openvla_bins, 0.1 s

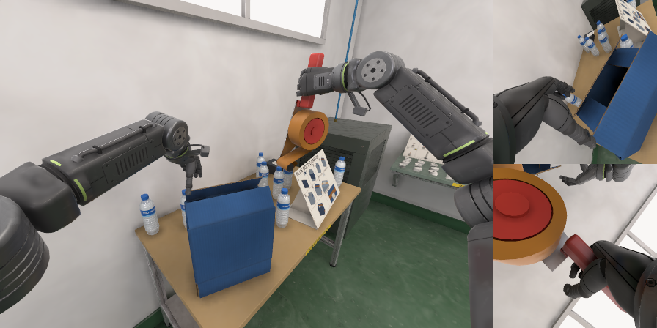R 163 -210 565, -4 -27 96, -100 10 -1, 0, tips 9 16 104, 17 32 89, 4 24 67, -7 21 69, -16 27 73. L -151 53 572, 0 91 40, -4 40 -91, 81, tips 12 10 103, 18 -90 104, 4 -90 105, -10 -90 102, -23 -87 86. Base. Head -23 24. Camera 684, 0 -91 -41

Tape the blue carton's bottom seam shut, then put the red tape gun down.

131 138 144 128 128 128 2 128 128 128 128 128 128 128 128 128 128 128 128 128 128 128 129 130 129 129 129 128 254 128 128 128 128 128 128 128 128 128 128 128 128 128 128 128 128 128 128 128 128
